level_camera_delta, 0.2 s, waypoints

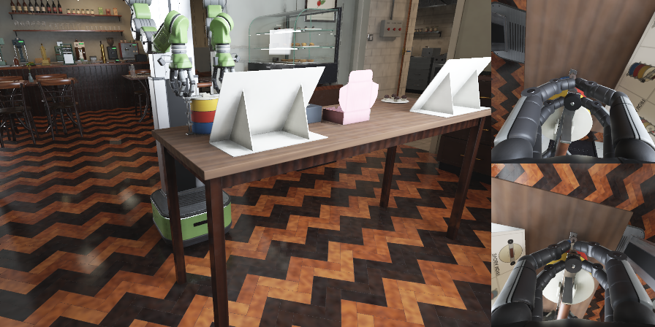R -253 168 1283, 0 100 0, -69 1 72, 4, tips 18 -11 144, 18 9 143, -18 20 146, -18 -20 146. L -93 170 1387, 0 100 1, 69 0 -73, 0, tips 18 8 141, 18 -4 139, -18 -19 146, -18 19 145. Base. Camera 1160, -1 34 94, 100 2 0

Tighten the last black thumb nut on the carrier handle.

R495500508500562500505t500493503i500509504m500498501r500502501 L505499492499562500507t500510505i500486507m500501501r500499501 B500500500
